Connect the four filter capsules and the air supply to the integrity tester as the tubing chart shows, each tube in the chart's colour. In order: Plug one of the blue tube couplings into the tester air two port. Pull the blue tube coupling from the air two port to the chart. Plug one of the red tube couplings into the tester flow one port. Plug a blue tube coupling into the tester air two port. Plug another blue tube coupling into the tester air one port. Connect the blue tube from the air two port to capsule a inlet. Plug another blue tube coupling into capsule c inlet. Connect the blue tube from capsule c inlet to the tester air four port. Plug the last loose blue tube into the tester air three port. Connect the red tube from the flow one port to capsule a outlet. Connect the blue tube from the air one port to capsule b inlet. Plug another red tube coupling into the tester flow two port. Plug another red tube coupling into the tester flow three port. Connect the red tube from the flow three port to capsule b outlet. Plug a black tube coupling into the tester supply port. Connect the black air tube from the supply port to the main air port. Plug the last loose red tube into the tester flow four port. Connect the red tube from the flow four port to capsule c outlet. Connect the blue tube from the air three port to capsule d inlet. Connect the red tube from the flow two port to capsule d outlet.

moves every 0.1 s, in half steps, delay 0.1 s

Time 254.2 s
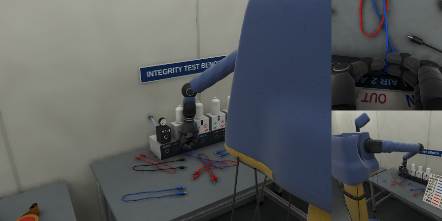C519 R519682622496600508414500448004t500484660i515509660m485512662e613536616

hold
hold
R496494500
R501494494
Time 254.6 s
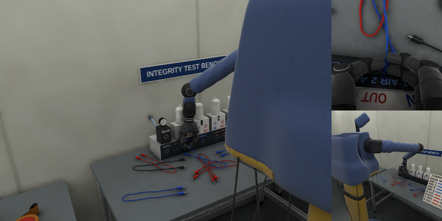C519 R519682622495600508414500448004t500484660i515509661m485512662e613536616

R501494492i500484490
hold
hold
R499496494
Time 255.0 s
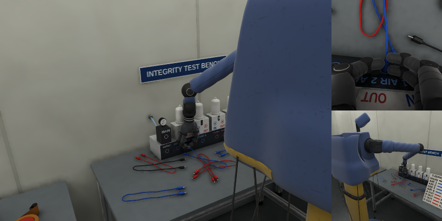C519 R519682622495600508414500449004t500484660i515509661m485512662e613536616

R500496496t500518488i500488492m500484490
Rt500507494i500499496m500495495
Rt500497498i500509499m500505498
Rt500494499i500511500m500508499
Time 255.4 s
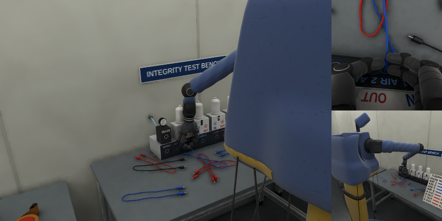C519 R519682622495600508414500448005t500484659i515510660m485513661e613536616

Rt500493500i500511501m500508499
Rt500496501i500506501m500505500
Rt500499500i500502500
hold
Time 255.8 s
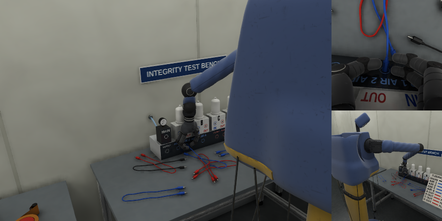C519 R519682621495600508414500448020t500478659i515521660m485520660e613536616

hold
hold
hold
R502496498
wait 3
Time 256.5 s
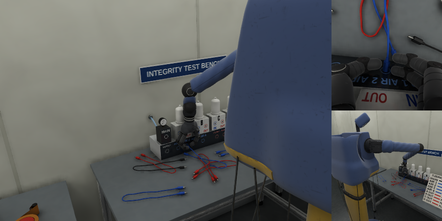C519 R519682622495600508414500448020t500478658i515521660m485520660e614536616

R505472489t500492500i500508500m500508500
R514448475500502502500t500485503i500516504m500517504
R535448442499502506500t500482510i500524516m500524516e559476508
R560472408495502511500t500479517i500516515m500516515e585492506
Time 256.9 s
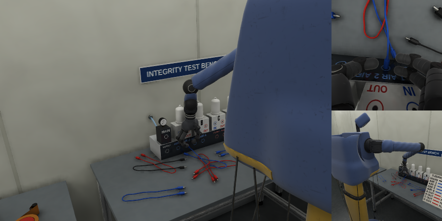C519 R521675619494599508414499449040t500468660i515531663m485531663e617533617

R574490390495502513500e603508502
R578500386493504515500t500492508i500506505m500506505e606520496
R576506386493504515500m500505503e610526492
R576510386494502517500e609528486
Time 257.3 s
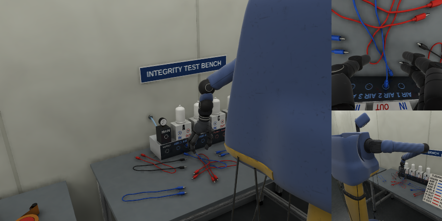C519 R536673597485599505413489451074t500450677i515547677m485547677e636533618

R570508393493502515500t500500499e601528482
R563506404493502513500e595526481
R549504425495502511500e577520483
R533502449497502508500
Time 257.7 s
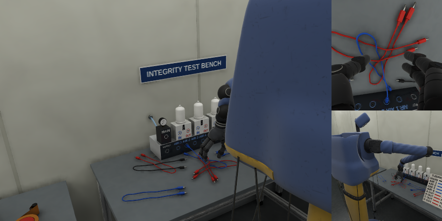C519 R550675576475597502414479453076t500450676i515549678m485549678e656538615

R515500472
hold
R500498498
hold
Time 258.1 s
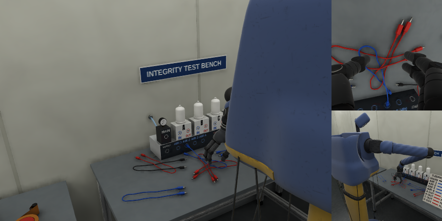C519 R553676571472596502414476454076t500450676i515549678m485549678e662541613

R500500498
R500520498
R498540498
R498546500
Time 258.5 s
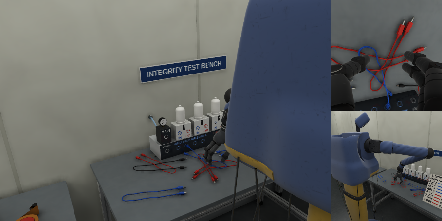C519 R553679571473596501414476454076t500450676i515549678m485549678e662542613

R498538496e496520496
R506524483e500514496
R517512466e512512495
R528504453e523514492
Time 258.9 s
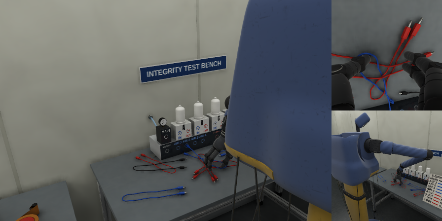C519 R553686570473596501414476454075t500451676i515549678m485549678e660546612

R535502442t500498501e527514489
R538502438t500497501e529514489
R540502434t500496501e529514489
R542502430e529518487
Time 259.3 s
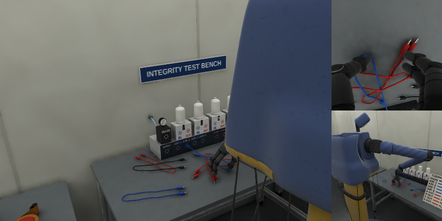C519 R559686560472596502415477453073t500454676i515549678m485549678e664548611

R540502432t500494501e529518487
R536504436e529518487
R534504438t500495500e531520485
R531504445t500495500e531518485
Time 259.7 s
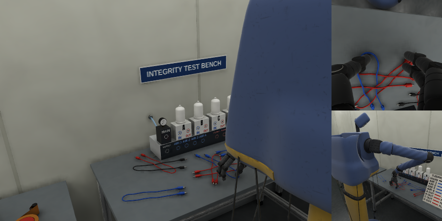C519 R568686547473596502414477454075t500451677i515549678m485549678e667552609

R526504451t500495500e529516487
R517504468e525510490
hold
Rt500496501
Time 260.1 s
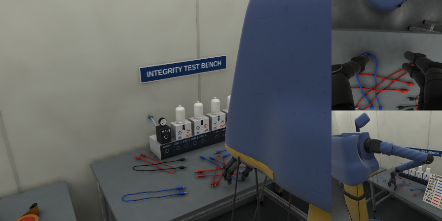C519 R572686540473596502414477453077t500450676i515549678m485549678e669555608

hold
hold
hold
hold
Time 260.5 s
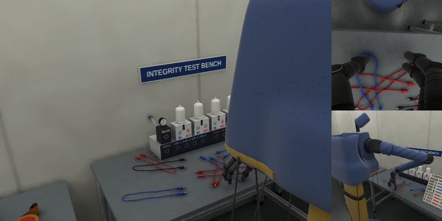C519 R572686540473596502414477453077t500450677i515549678m485549678e669555608

hold
hold
hold
Rt500497501
